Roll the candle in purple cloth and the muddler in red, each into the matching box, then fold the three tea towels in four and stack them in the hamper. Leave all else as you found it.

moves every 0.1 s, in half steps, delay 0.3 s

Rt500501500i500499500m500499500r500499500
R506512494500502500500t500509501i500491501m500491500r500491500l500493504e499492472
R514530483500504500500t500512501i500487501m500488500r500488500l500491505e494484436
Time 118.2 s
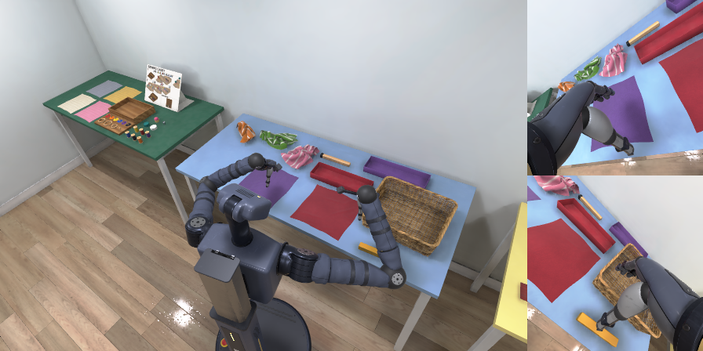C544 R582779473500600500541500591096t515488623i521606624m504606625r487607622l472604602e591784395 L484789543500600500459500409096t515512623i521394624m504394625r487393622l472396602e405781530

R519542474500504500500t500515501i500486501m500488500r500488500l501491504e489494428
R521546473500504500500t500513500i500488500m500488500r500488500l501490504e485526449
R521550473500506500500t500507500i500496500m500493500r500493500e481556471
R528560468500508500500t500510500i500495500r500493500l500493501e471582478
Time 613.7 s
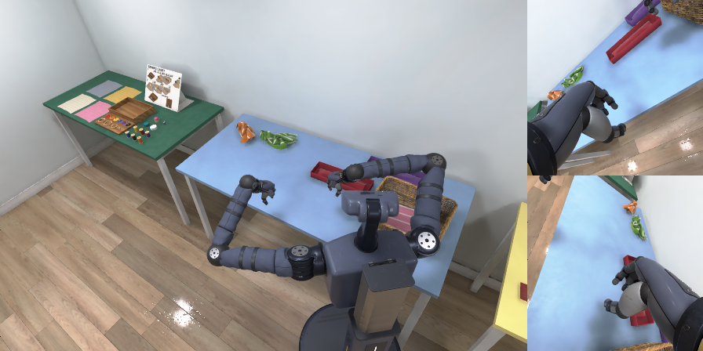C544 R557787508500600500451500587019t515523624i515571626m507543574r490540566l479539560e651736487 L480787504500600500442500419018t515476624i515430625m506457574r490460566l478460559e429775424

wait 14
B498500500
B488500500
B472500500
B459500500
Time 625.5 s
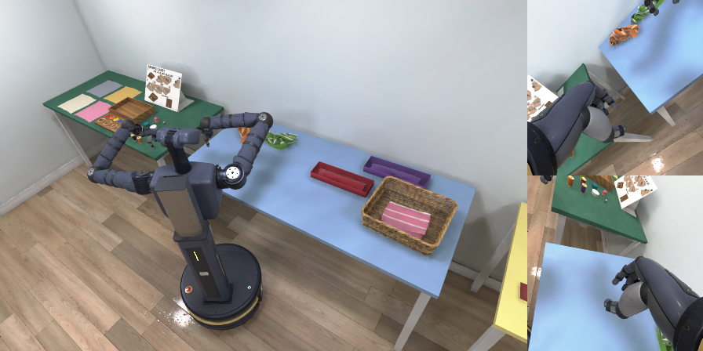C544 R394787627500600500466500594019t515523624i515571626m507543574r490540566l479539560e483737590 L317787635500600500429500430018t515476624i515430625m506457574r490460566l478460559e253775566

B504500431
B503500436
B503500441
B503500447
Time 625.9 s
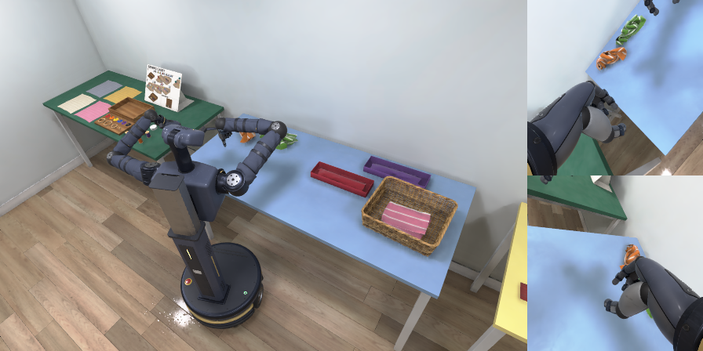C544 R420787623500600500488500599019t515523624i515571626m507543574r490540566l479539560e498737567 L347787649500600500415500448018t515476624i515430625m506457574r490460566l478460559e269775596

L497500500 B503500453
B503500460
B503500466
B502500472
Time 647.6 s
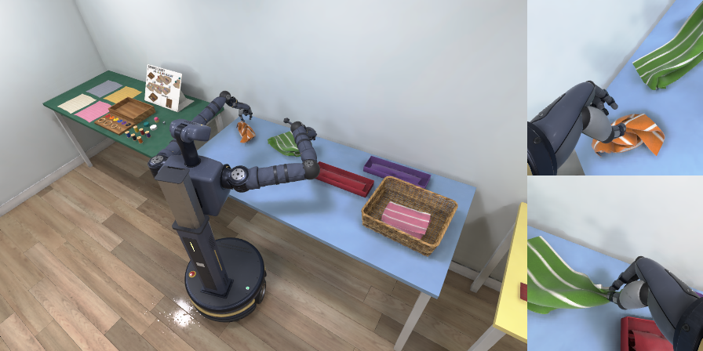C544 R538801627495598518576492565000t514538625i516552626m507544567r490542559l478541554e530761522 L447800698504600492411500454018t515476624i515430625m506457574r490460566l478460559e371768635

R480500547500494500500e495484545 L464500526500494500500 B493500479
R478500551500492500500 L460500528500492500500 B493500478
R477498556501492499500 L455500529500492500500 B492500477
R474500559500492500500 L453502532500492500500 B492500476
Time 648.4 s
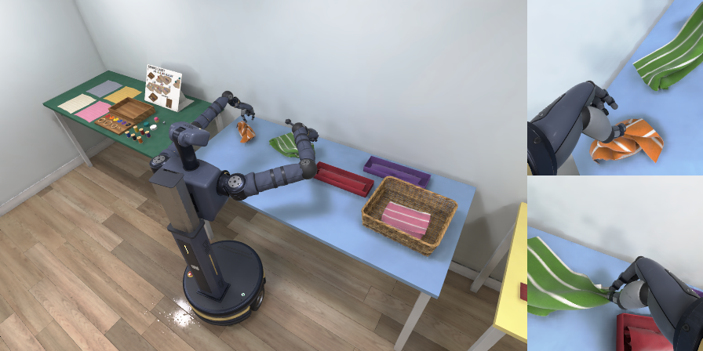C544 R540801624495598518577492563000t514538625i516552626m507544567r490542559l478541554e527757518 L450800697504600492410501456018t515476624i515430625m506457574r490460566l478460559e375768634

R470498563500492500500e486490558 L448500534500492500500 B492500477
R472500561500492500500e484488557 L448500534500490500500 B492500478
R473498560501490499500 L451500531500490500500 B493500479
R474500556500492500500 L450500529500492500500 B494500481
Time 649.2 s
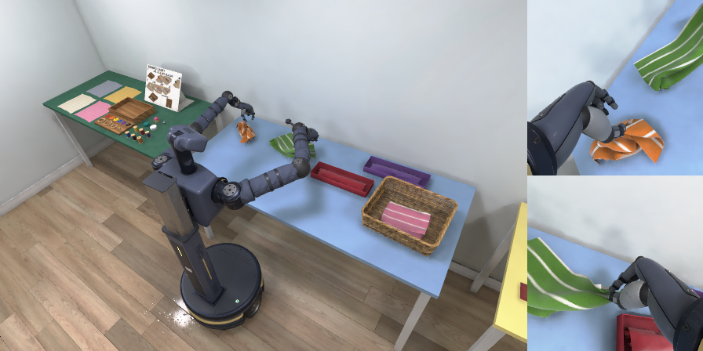C544 R540801625495598518577492563000t514538625i516552626m507544567r490542559l478541554e519755519 L450800697505600492410501455018t515476624i515430625m506457574r490460566l478460559e374770635

R481500537500494500500 L468498519500494500500e473496508 B496500490
R484500531 L472500515 B497500492
R485498524500496500500 L476498510500496500500 B498500494
R488500519500496500500 L479500507
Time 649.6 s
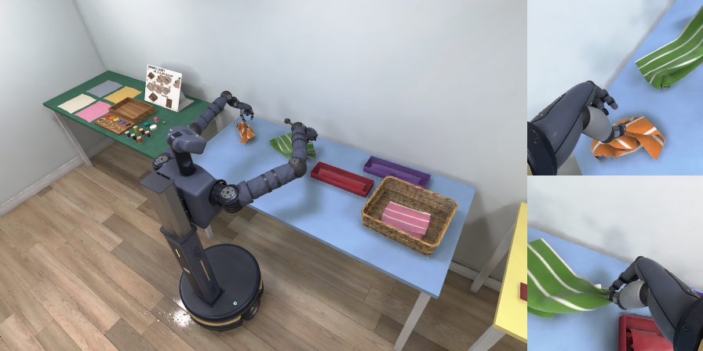C544 R539801626495598519576492564000t514538625i516552626m507544567r490542559l478541554e515755520 L448800698505600492411501454018t515476624i515430625m506457574r490460566l478460559e373771636

R489502514 L482500507500498500500
R492500511501498499500 L486500506500498500500
R493500507 L489500503
R497500503 L494500500
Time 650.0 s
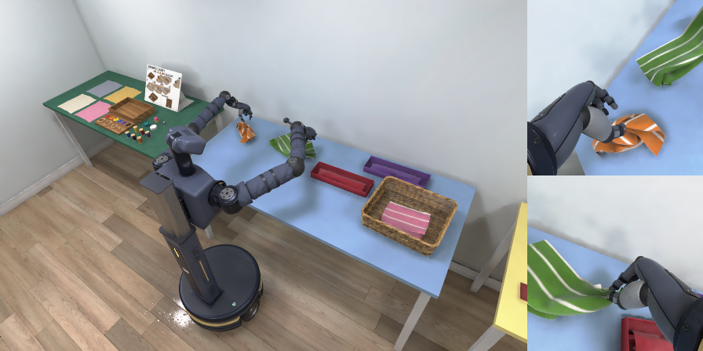C544 R537801628495598518575492565000t514538625i516552626m507544567r490542559l478541554e513756522 L446800699505600492411501454018t515476624i515430625m506457574r490460566l478460559e370771637

hold
hold
hold
R494502489500502500500 L504500493500498500500
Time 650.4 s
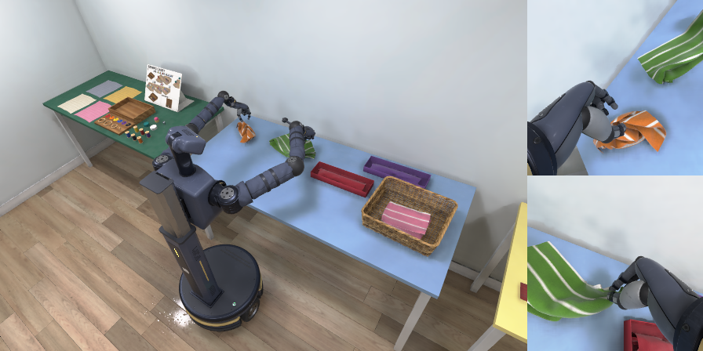C544 R536801630495598519575491566000t514538625i516552626m507544567r490542559l478541554e512756523 L444800699505600492412501453018t515476624i515430625m506457574r490460566l478460559e368772637

R490504476500504500500 L508500483500494500500
R487504468499504499500 L512502476501492501500
R485504466499504499500 L515502473501492501500
R482506464499506499500 L516504471501492501500
R481506459497506500500 L515504473501490501500
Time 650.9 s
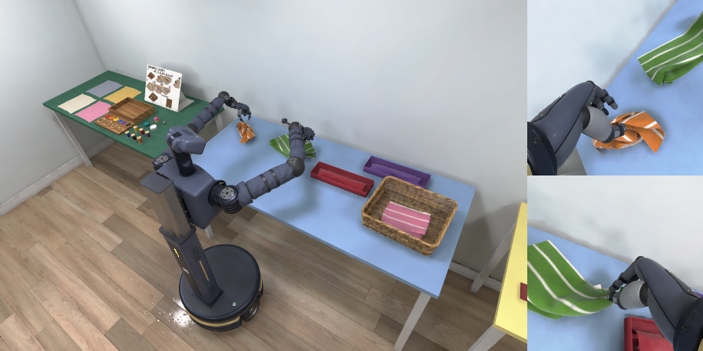C544 R535802628496598519576491565000t514538625i516552626m507544567r490542559l478541554e513756521 L444800698505600492413501451018t515476624i515430625m506457574r490460566l478460559e366773637

R479506458499506501500 L516502469500488500500
R478506457500506500500e509494464 L518502467500488500500
R476508452499506499500e508492466 L518504467501488501500
R475508451497508500500e506494467 L519504469501488501500
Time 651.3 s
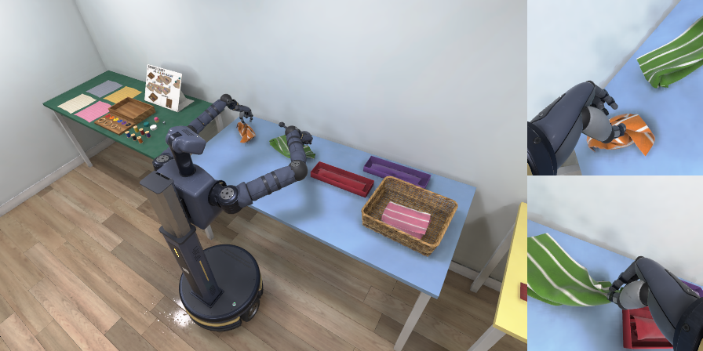C544 R531803620497598518578491562000t514538625i516552626m507544567r490542559l478541554e516755514 L448801692504600494416500445018t515476624i515430625m506457574r490460566l478460559e364776638

R472508451497508500500t501510497i501492497 L519504469501488501500
R472508451497508500500t501509498i501493498 L519504469501488501500
R474508450 L519504471500488503500
R472508448497504500500 L519504471500488503500
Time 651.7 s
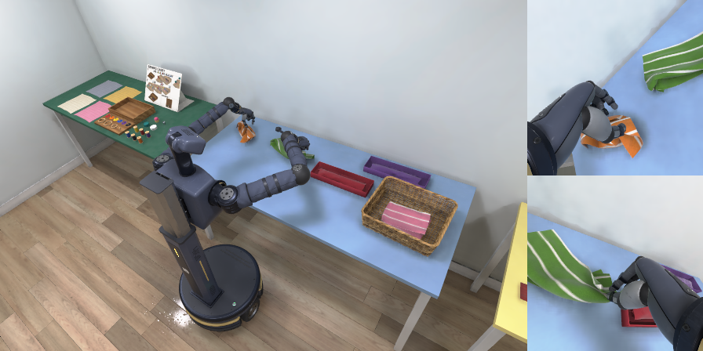C544 R526804610499598518581491558000t514538625i516552626m507544567r490542559l478541554e518754506 L452802685504600495422501438018t515476624i515430625m506457574r490460566l478460559e363778638

R472508448 L519502471501488501500
R469508448500500500500t501509497i501492497e503502459 L518504473501488501500
R468508450t501508497l501500500e501496462 L517504477501490501500
R468508453e501500465 L517504477501490501500
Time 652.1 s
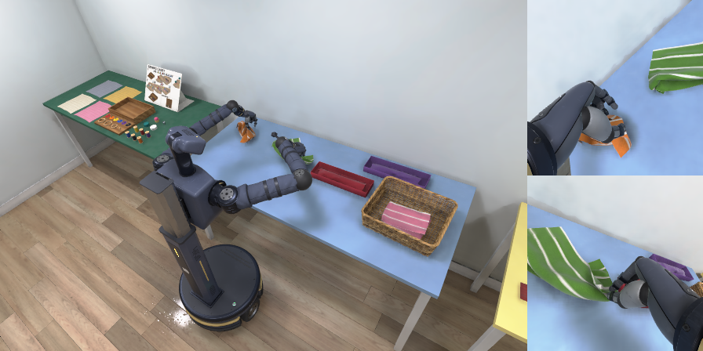C544 R520806599500599517584491554000t514539625i516553626m507544567r490542559l478541554e519755498 L456802679503600496428500431018t515476624i515430625m506457574r490460566l478460559e365779637

R468508455 L517502477501490501500
R467506457i501492498 L515502478501490501500
R467506457 L515502481501490501500
R468506458 L515504481501490501500
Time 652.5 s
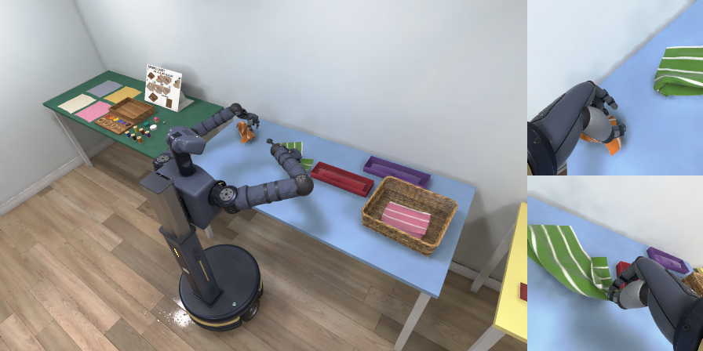C544 R513808588500599517584491554000t514539625i516553626m507544567r490542560l479541554e519755490 L459803674503600498434500425018t515476624i515430625m506457574r490460566l478460559e368780636

R471506461 L512502484501490501500e514492497
R472506465 L511502486501492501500
R472506468 L510502487501492501500
R474504469 L510502487500494503500
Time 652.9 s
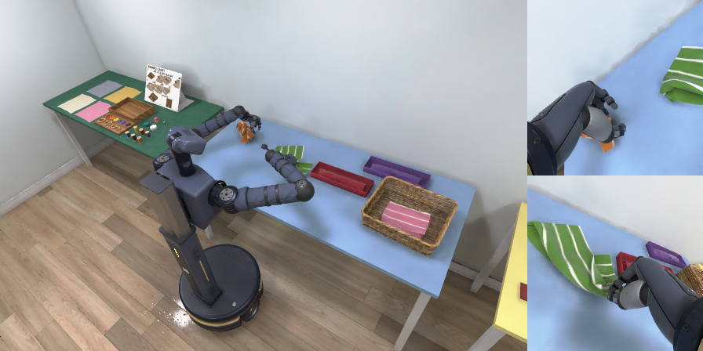C544 R506809579500599517584491554000t514539625i516553626m507544567r490542560l479541554e519757484 L463804669502600499440500420018t515476624i515430625m506457574r490460566l478460559e371780635

R478504474 L508500491500494503500
R481504479 L507500493500494500500
R488502489499500501500 L504502496
R496500496
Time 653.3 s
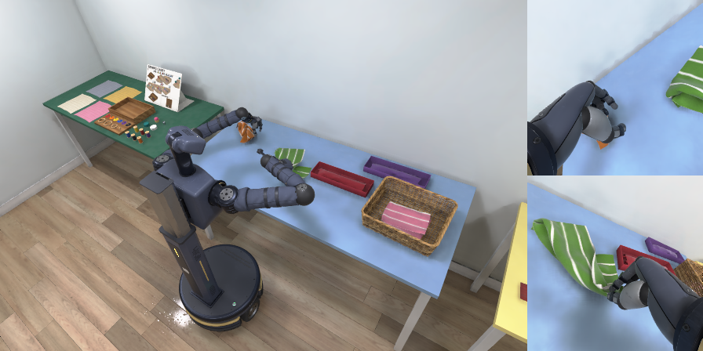C544 R500810572500599517584491554000t514539625i516553626m507544567r490542560l479541554e519758479 L465805666500600500445500417018t515476624i515430625m506457574r490460566l478460559e374779635

hold
hold
R496496496499500501500 L510500490501504501500t500502500i499498500
R493492490497500503500 L521502478501508501500
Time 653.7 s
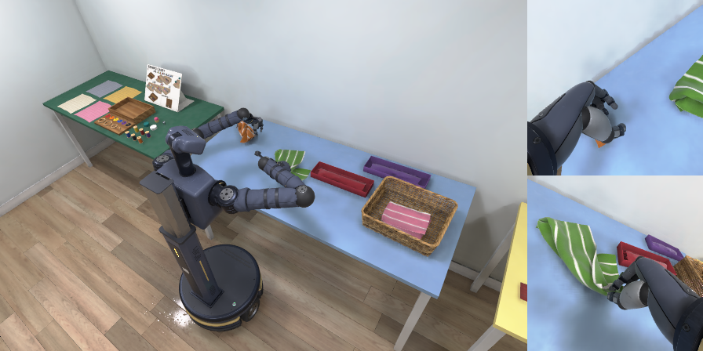C544 R498811569500599516584491554000t514539625i516553626m507544567r490542560l479541554e519759478 L466805665501600500447500415018t515476624i515430625m506457574r490460566l478460559e375779634

R493488487497500503500 L530504468500512500500t500502500i500498500
R493486485499500504500 L535504464500514500500
R490486485497500506500 L539504462500516500500
R488486483494500506500 L542506460500518500500
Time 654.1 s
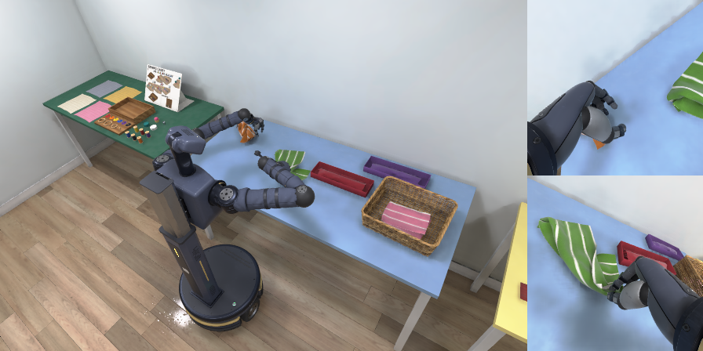C544 R497810568499599515584493554000t514539625i516553626m507544567r490542560l479541554e519758477 L468805663500600500444500417020t515478624i515428625m506457574r490460566l478460559e377779633

R488484483494500506500e497488489 L544508457500518500500
R491482483496500507500e495490485 L547510454500518500500
R491482483496500507500e497492483 L549508452500518500500
R490482482496500507500 L550510451500520500500
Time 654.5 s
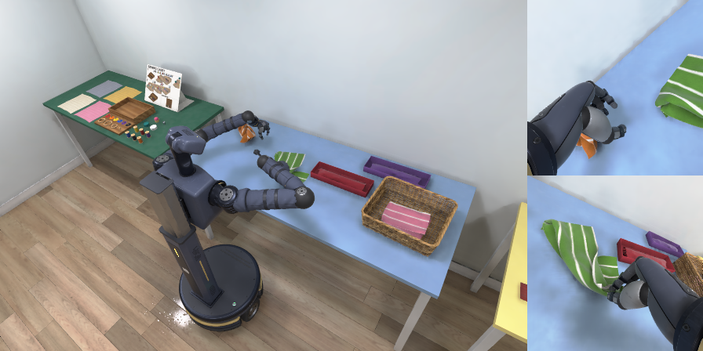C544 R495807565495599513584497554000t514539625i516553626m507544567r490542560l479541554e518758475 L476806655500600500435500424022t515478624i515427625m506457574r490460566l478460559e382779631

R491484483496500507500 L551512452500518497500
R491484483497500506500 L550512454497516497500
R491482486497500506500 L547514457497514497500e532498478
R491482486499500507500 L546514455496514496500
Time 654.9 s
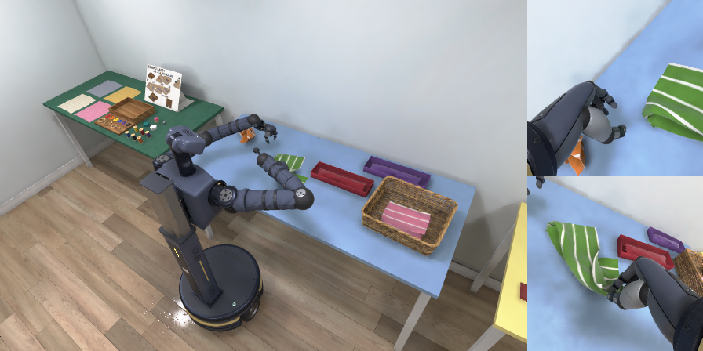C544 R493804561490599510584503554000t514539625i516553626m507544567r490542560l479541554e517756472 L487808645499600500425499434022t515478624i515427625m506457574r490460566l478460559e390780627

R493484487499500507500 L544514457496514496500
R493486487499500507500 L542514460497512497500e531496477
R494486489497500506500 L540514464497510497500e528484480
R496488490497500506500 L536514468497510497500e522480483
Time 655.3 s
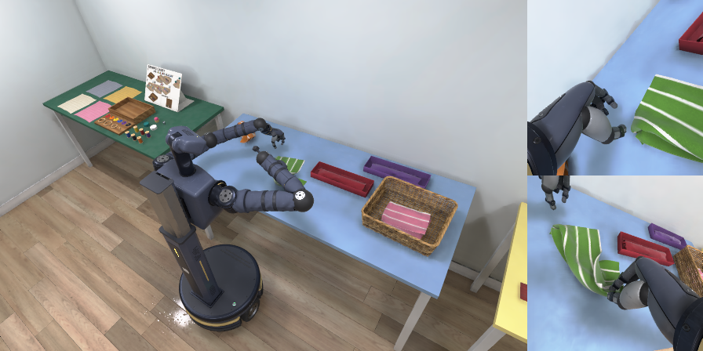C544 R491800557485599509584508554000t514539625i516553626m507544567r490542560l479541554e516755469 L497811635501600498418500443022t515478624i515427625m506457574r490460566l478460559e397780622

R497490492 L531512471497510497500e521482484
R497492494499500504500 L525510477499508499500e518486484
R499494496 L512506487e511492491
L504502496
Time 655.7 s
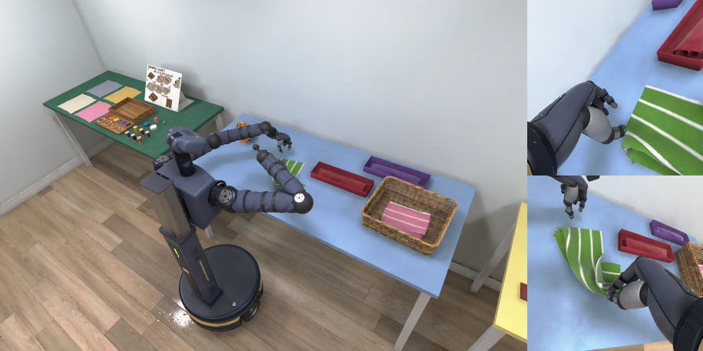C544 R489797555481598508583512554000t514539625i516553626m507544567r490542560l479541554e516755466 L506815627502600495413500450022t515479624i515427625m506457574r490460566l478460559e404778617

hold
hold
hold
hold
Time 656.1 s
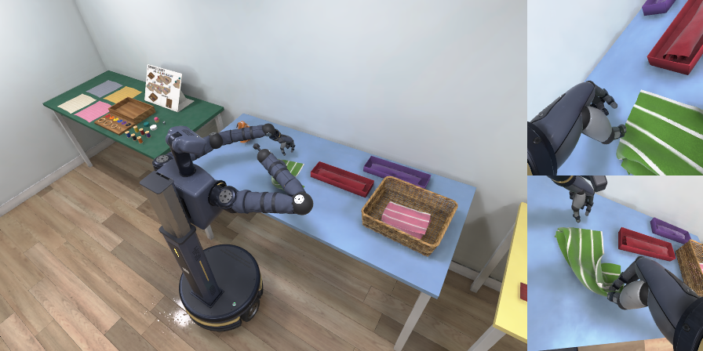C544 R489796554479597507583514554000t514539625i516553626m507544567r490542560l479541554e515755465 L509816623502600494412500453022t515479624i515427625m506457574r490460566l478460559e406776614

R497500503 L497500503 B500500498
R497500506500498500500 L493500507 B500500494
R496500507 L490500510500498500500 B500500490
R496498510500498500500 L490500510 B500500486
R495498511501496499500 L488500513500496500500 B500500483
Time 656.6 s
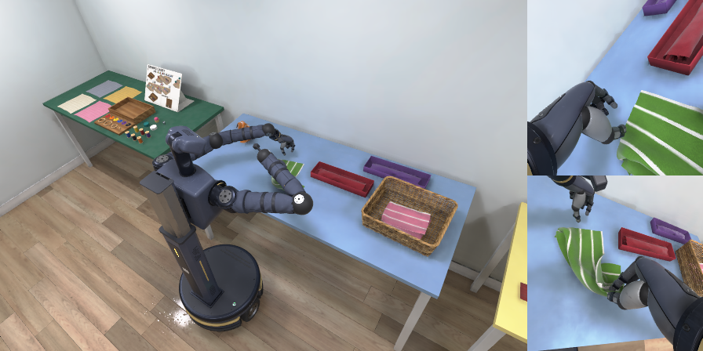C544 R489796554479597507583514554000t514539625i516553626m507544567r490542560l479541554e515755466 L509816624503600494412500453022t515479624i515427625m506457574r490460566l478460559e406776615

R493500516500494500500 L482500519500496500500 B500500480
R491500521500494500500 L476500525500494500500 B500500479
R489500526500494500500 L472500529500494500500 B500500479
R488500527500494500500 L471500533500492500500 B500500480
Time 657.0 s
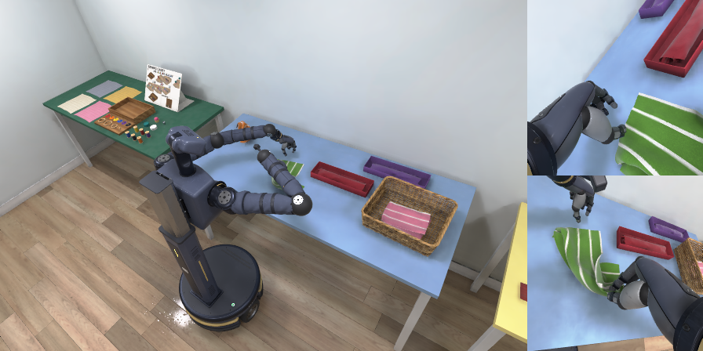C544 R490796552479598508584514552000t514539625i516553626m507544567r490542560l479541554e514754463 L512816621503600494411500455022t515479624i515427625m506457574r490460566l478460559e408776616

R488500527500492500500 L471500533500492500500 B500500482
R489500526500492500500 L472500532500494500500 B500500485
R491500524500494500500 L474500530500494500500 B500500489
R491498521501496499500 L476498525500494500500 B500500493
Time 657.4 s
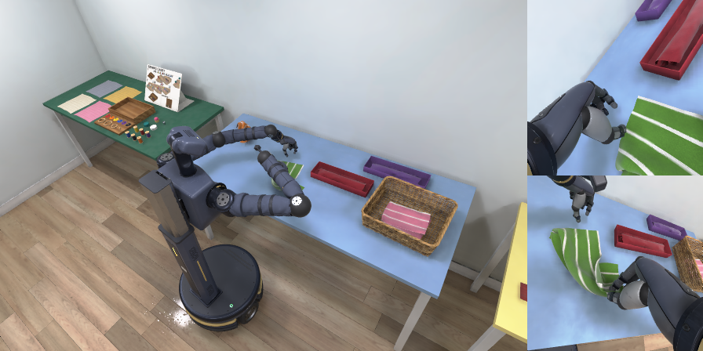C544 R490796551479598508585514551000t514539625i516553626m507544567r490542560l479541554e513752460 L513816619503600495410500456022t515479624i515427625m506457574r490460566l478460559e410777619

R492498517501496499500 L481498520500496500500
R493500513500496500500 L485500516500496500500e485496513
R496500510e500490508 L489500512e490494510
R497500506500498500500 L495498509
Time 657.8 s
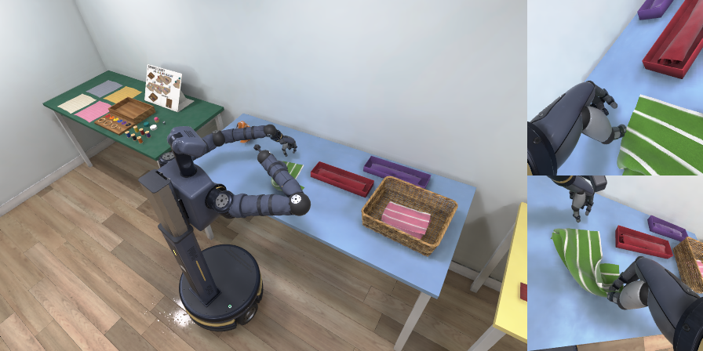C544 R490796552480598508584514552000t514539625i516553626m507544567r490542560l479541554e512751461 L512816621503600495411500455022t515479624i515427625m506457574r490460566l478460559e408778623

R499500504 L496498504
hold
hold
hold
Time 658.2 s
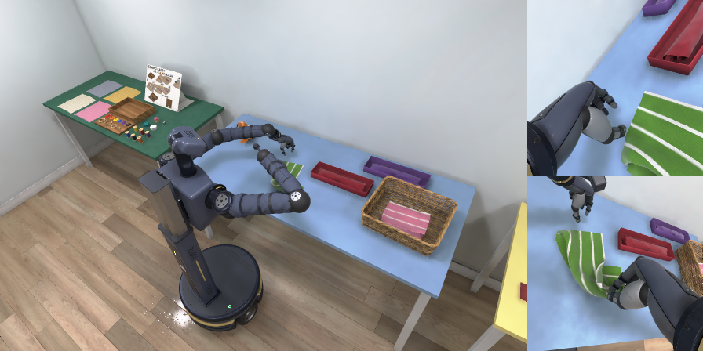C544 R489796554479598507583514554000t514539625i516553626m507544567r490542560l479541554e512749463 L509816624503600495411500454022t515479624i515427625m506457574r490460566l478460559e406777625

hold
hold
L514502488500502500500
L528506474500506500500
L537512464500510500500
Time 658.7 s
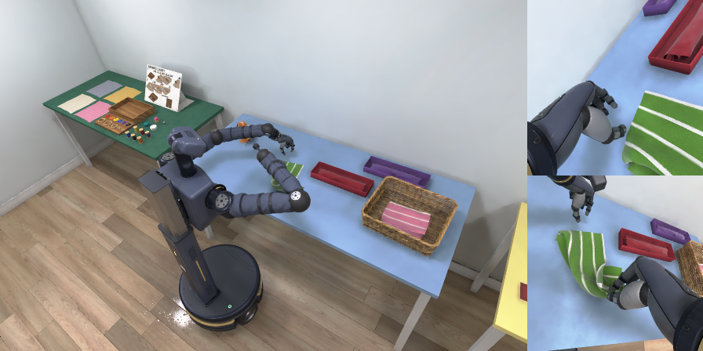C544 R489796554479598507583514554000t514539625i516553626m507544567r490542560l479541554e513749464 L509816624503600495411500453022t515479624i515427625m506457574r490460566l478460559e406778625

L540516464500510500500
L538522467500510500500
L535528470500512500500e532498467
L526534475499512501500e522492474
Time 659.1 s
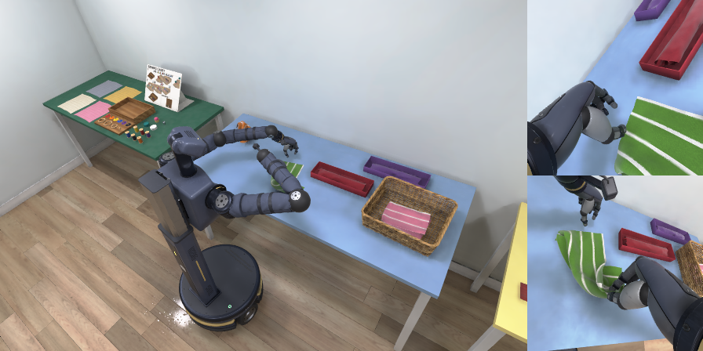C544 R489796554479598507583514554000t514539625i516553626m507544567r490542560l479541554e513749464 L515818618503600494409500458022t515479624i515427625m506457574r490460566l478460559e410778621

L518534481500510500500e514496483
L508536489499506499500e508506491
L504538493499504499500e503510494
L500538500
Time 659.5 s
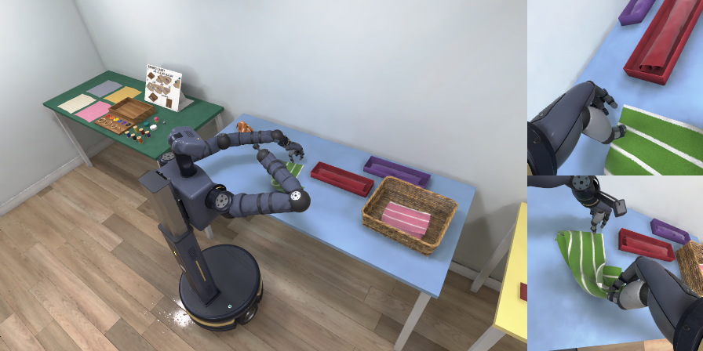C544 R489796554479598507583514554000t514539625i516553626m507544567r490542560l479541554e513749464 L522824612501600493406499466022t515479624i515427625m506457574r490460566l478460559e417778614

L499534499
L499522499
hold
hold
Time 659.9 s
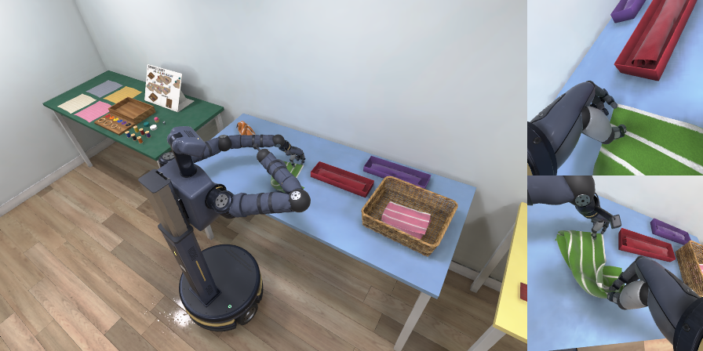C544 R489796554479598507583514554000t514539625i516553626m507544567r490542560l479541554e513749464 L523832611501600493405499468022t515479624i515427625m506457574r490460566l478460559e418780612

L500500500
L500502500
L500504500i500501500
L500506500
L500508500
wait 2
Lt501500500
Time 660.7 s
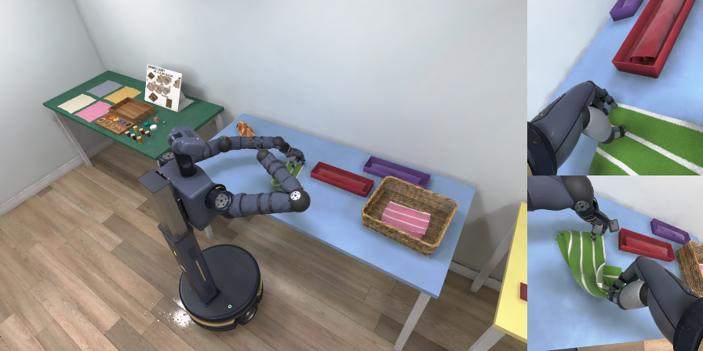C544 R489796554480598507583514554000t514539625i516553626m507544567r490542560l479541554e513749464 L523834611502600493405500468022t515479624i515428625m506457574r490460566l478460559e418781612

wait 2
Lt501495500i500504500
Lt500495500
L499510499i500504500
Lt500496500i500504500
Lt500496500i500504500
Lt500496500i500504500
Lt500496500i500504500
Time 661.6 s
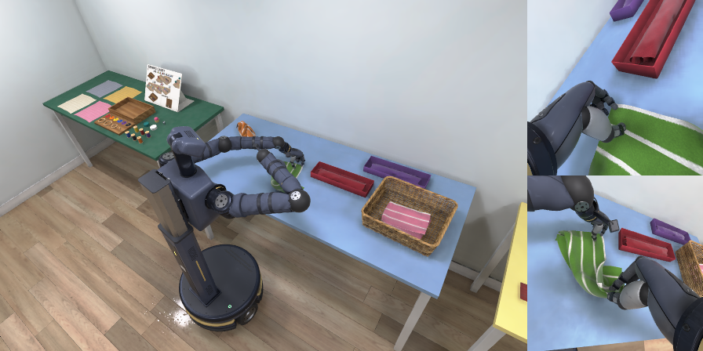C544 R489796554480598507583514554000t514539625i516553626m507544567r490542560l479541554e513749464 L523834611502600493405500468016t515475624i515431625m506457574r490460566l478460559e418782612

Lt500496500i500504500
Lt500496500i500505500
L499512501t500496500i500505500
Lt500496500i501505500
Lt500496500i501505500
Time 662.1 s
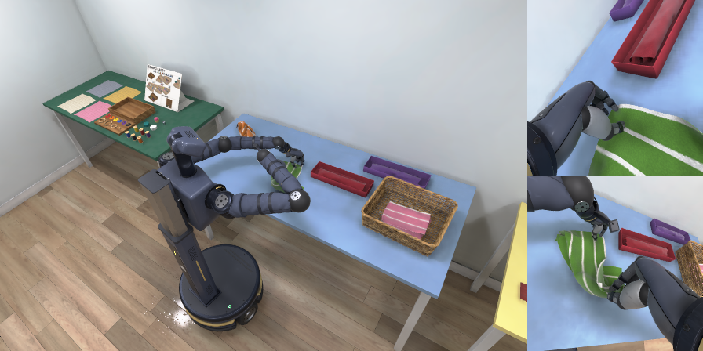C544 R488796554480598507583514554000t514539625i516553626m507544567r490542560l479541554e513749464 L523834611502600493405500468010t515470624i515435625m506457574r490460566l478460559e418782612

Lt500495500i501505500
Lt500495500i500505500
Lt500495500i500505500
Lt500495500i501505500
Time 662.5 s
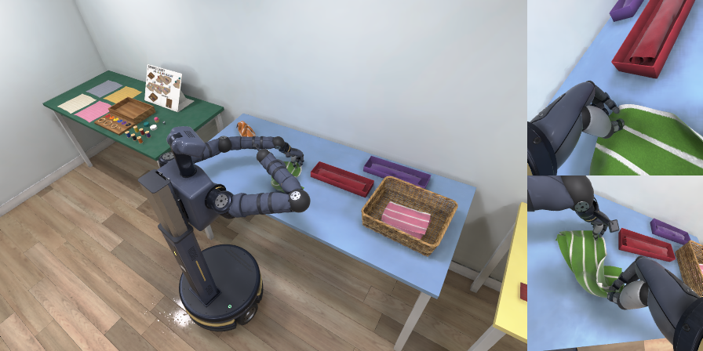C544 R488796554480598507583513554000t514539625i516553626m507544567r490542560l479541554e513749464 L523834611502600493405500468003t515467625i516441625m506457574r490460566l478460559e418782612

Lt500494500i501505500
Lt500494500i501505499
Lt500493499i501506498
L501512501t500496498i500503499
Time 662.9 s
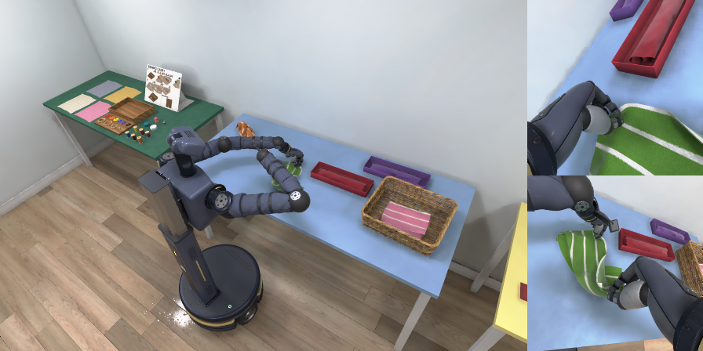C544 R488796554480598507583513554000t514539625i516553626m507544567r490542560l479541554e513749464 L523834611502600493405500468000t515462625i516446626m506457574r490460566l478460559e418782612

Lt501492497i501508498m500500498r500500498l501500499
Lt501488495i502512495m500500497r500500497l501500497
Lt501487495i502513495m500500497
Lm500500497r500500497l501500498
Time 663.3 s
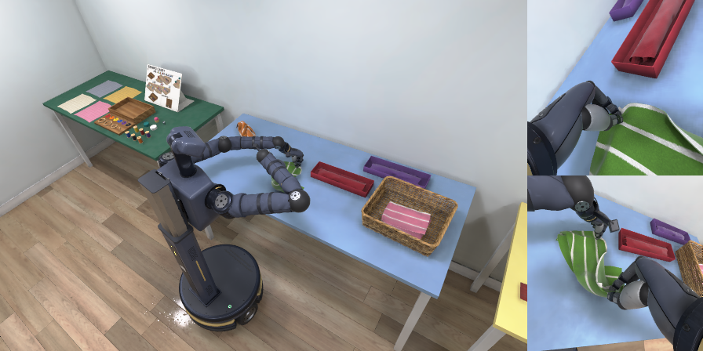C544 R488796554480598507583513554000t514539625i516553626m507544567r490542560l479541554e513749464 L522834610502600493405500468000t515459625i517449626m506457574r490460566l478460559e418782611

Lm500500497r500500497l500500498
Lm500500497l500500498
Lm500500497r500500497l500500498
Lm500500497l500499498
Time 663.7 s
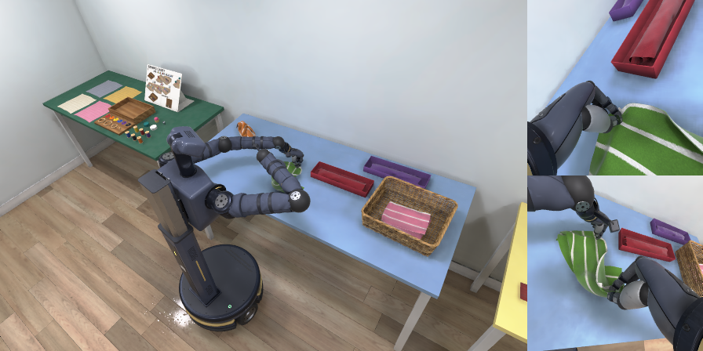C544 R488796554480598507583513554000t514539625i516553626m507544567r490542560l479541554e513749464 L523834610502600493405500468000t514459624i517449625m506456570r490460563l479460556e418782611

Lm500500497r500500497l500499498
L500500503m500500497r500499497l500499498
L500498506
L499492507m500499498r499499499l500499499
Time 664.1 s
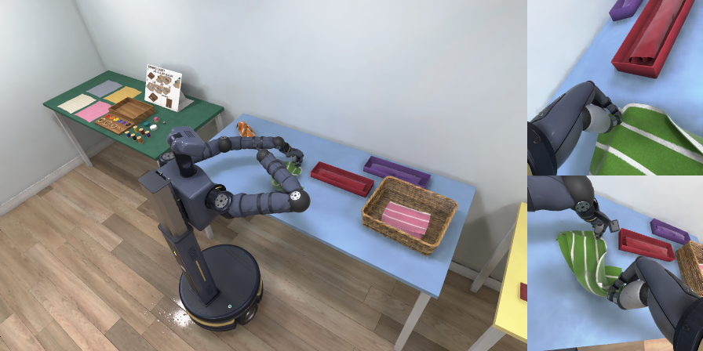C544 R488796554480598507583513554000t514539625i516553626m507544567r490542560l479541554e513749464 L523834610502600493405500468000t514459624i517450625m506456566r491460559l479460553e418782611

L497480506r499499499
L497472506m500499499
L499472507501502501500r500498499
L499474507
